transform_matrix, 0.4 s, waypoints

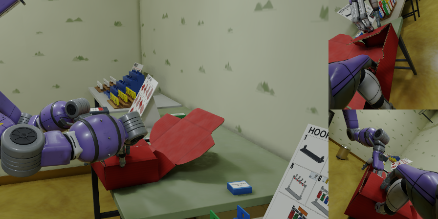R 544 -123 897, 2 38 -93, 4 93 38, 37, tips 15 21 124, 21 72 125, 4 72 125, -13 73 122. L 488 49 819, -4 6 -100, -66 75 7, 96, tips 16 8 124, 21 -106 124, 4 -117 123, -13 -107 121. Base. Camera 344 -1295 1305, 28 94 -21, 96 -29 -3
right matrix: -0.999 0.041 0.024 0.544 0.047 0.926 0.375 -0.123 -0.006 0.376 -0.927 0.897; gripper: 0.037; thumb: 0.015 0.021 0.124; index: 0.021 0.072 0.125; middle: 0.004 0.072 0.125; ring: -0.013 0.073 0.122
left matrix: -0.749 -0.662 -0.042 0.488 -0.663 0.746 0.057 0.049 -0.007 0.071 -0.997 0.819; gripper: 0.096; thumb: 0.016 0.008 0.124; index: 0.021 -0.106 0.124; middle: 0.004 -0.117 0.123; ring: -0.013 -0.107 0.121
base: 0.000 0.000 0.000

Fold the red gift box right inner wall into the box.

right matrix: -0.999 0.043 0.023 0.545 0.049 0.926 0.374 -0.123 -0.005 0.374 -0.927 0.893; gripper: 0.035; index: 0.022 0.069 0.125; middle: 0.004 0.073 0.125
left matrix: -0.746 -0.661 -0.079 0.487 -0.666 0.741 0.088 0.051 0.000 0.118 -0.993 0.811; gripper: 0.087; thumb: 0.015 0.008 0.123; index: 0.021 -0.105 0.125; middle: 0.004 -0.090 0.127; ring: -0.013 -0.106 0.121
base: 0.001 0.000 0.000
